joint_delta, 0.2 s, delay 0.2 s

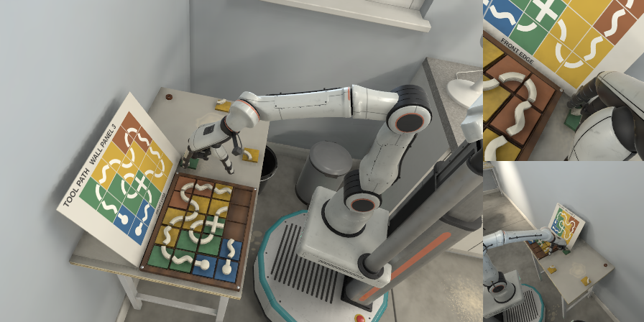R joints -10 -2 113 -9 44 -16, 575 115 38, -11 -3 -99, 97 22 -11, 96, tips 21 -14 176, 21 146 177, 9 62 105, -14 57 94, -30 55 85. Torso joints 281. Base. Camera 312 756 930, 14 -62 -77, -93 -35 11

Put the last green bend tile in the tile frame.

R552497504542503421499t500500500i500499500m500500499r500501499l500500500 B500500500
